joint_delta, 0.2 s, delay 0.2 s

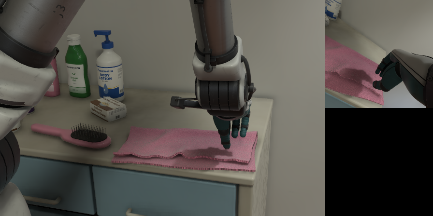R joints 77 32 38 133 -49 -24 3, 717 -361 894, 26 0 -96, 96 0 26, 19, tips 15 29 124, 21 64 125, 4 64 125, -13 64 122. Camera -104 -496 1305, 88 29 -38, 30 -95 -4

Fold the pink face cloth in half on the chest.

R501507495497499490494501t500500500i500500500m500500500r501500499
